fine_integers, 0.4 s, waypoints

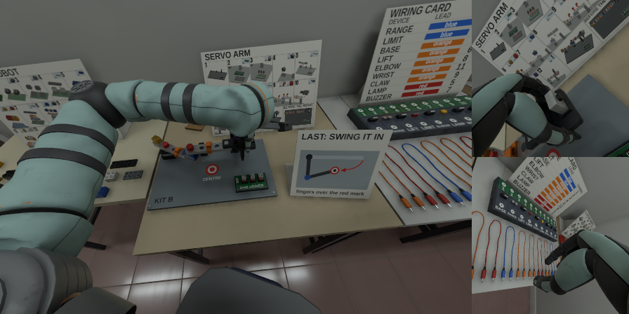R 481 -370 1087, -5 -29 -96, 95 -32 5, 12, tips 13 22 105, 13 57 106, 6 36 62. L 508 111 932, 1 1 -100, -91 -41 -2, 54, tips 13 -5 105, 19 -71 105, 4 -72 105. Base. Head 17 39. Camera 199 23 1262, 57 23 -79, 29 -96 -7
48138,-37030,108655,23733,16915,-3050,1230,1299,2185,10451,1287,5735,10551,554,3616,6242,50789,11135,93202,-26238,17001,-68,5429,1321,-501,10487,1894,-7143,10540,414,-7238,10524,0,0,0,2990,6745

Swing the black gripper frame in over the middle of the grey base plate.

48158,-36997,108665,23724,16913,-3060,1234,1299,2169,10452,1328,5738,10548,552,3610,6245,47011,15054,93221,-27189,15393,46,3971,1589,-3443,10063,1746,-5337,10322,354,-6100,10402,3,-5,-3,2980,6746
